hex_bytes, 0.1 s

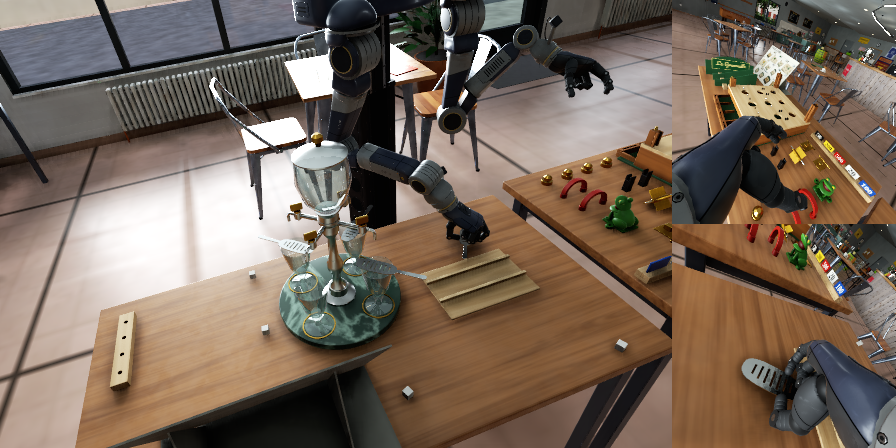R 284 754 858, 0 100 0, 95 0 -31, 17, tips 16 24 106, 18 68 107, 6 44 65, -10 42 57, -22 41 52. L 652 452 1101, 7 58 -81, -100 0 -8, 85, tips 15 4 124, 24 -96 126, 7 -96 125, -10 -40 66, -21 -39 59. Base. Camera 765, -6 61 79, 99 10 0

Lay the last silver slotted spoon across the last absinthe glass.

800800800800800800DC48008008008008008008008008008008008008008008008008008008008008001EE800800800800800800800800800800800800800800800800800800
